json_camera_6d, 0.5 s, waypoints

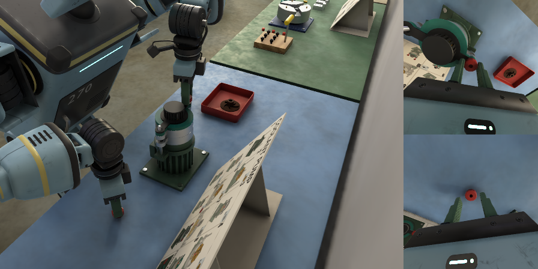R -210 170 818, -3 76 64, -37 -61 70, 42. L -40 -103 907, -3 77 64, 17 -63 76, 29. Base. Camera 707, 3 -76 -65
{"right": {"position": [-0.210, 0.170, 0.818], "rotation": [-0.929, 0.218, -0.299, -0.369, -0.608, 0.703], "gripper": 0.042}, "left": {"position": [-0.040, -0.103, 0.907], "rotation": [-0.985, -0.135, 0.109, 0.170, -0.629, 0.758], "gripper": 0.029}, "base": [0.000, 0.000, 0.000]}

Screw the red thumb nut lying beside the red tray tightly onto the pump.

{"right": {"position": [-0.210, 0.188, 0.834], "rotation": [-0.929, 0.218, -0.299, -0.369, -0.607, 0.704], "gripper": 0.042}, "left": {"position": [-0.040, -0.104, 0.908], "rotation": [-0.842, -0.375, 0.387, 0.537, -0.527, 0.659], "gripper": 0.000}, "base": [0.000, 0.000, 0.000]}
